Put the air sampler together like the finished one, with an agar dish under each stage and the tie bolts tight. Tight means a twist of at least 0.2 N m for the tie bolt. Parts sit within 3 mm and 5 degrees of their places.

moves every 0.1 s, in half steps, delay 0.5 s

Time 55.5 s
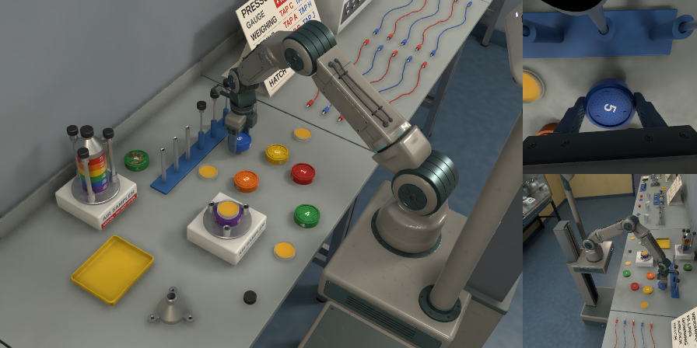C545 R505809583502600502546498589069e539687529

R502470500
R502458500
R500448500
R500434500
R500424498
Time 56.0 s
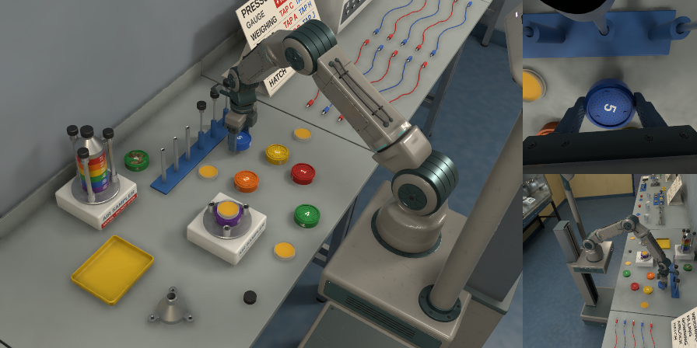C545 R505808583502600502546498589069e539686529

R498416488
R497418472
R495440444500502500500e509452446
R493466420500506500500
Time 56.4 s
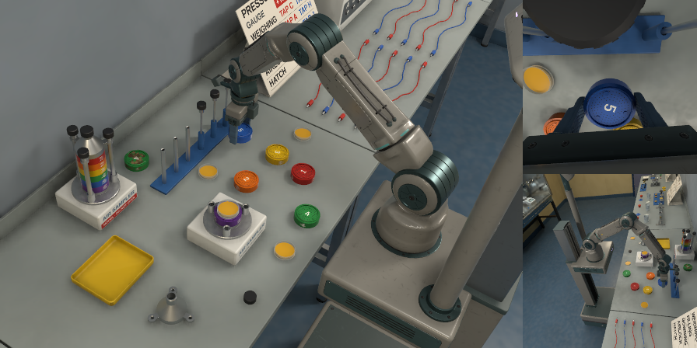C545 R505799583502600502546498589069e541680527

R491488406500506498500
R492496404500504498500
R494500404500504500500
R494498404500506500500
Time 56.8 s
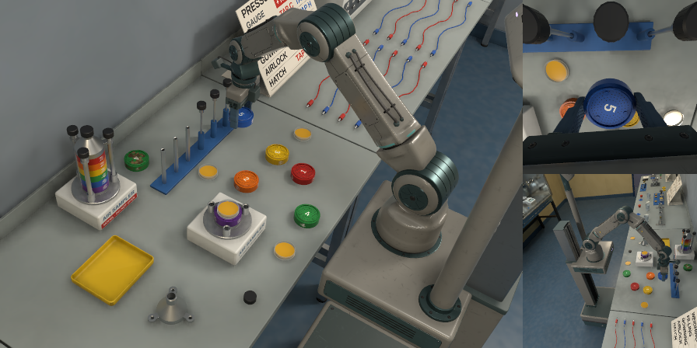C545 R505783580502600502546498589069e546670520

R492498402500506500500
R492500402498506500500
R492502404498506500500
R493500406
